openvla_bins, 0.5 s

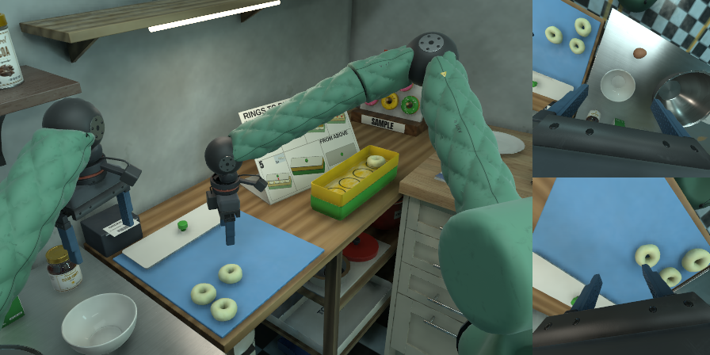R -97 132 1128, -1 87 50, 25 48 -84, 71. L -287 104 797, 4 88 48, -48 44 -76, 110. Base. Camera 759, -4 -88 -48

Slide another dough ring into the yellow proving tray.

132 162 106 126 143 128 164 128 128 128 128 128 128 255 128 128 128
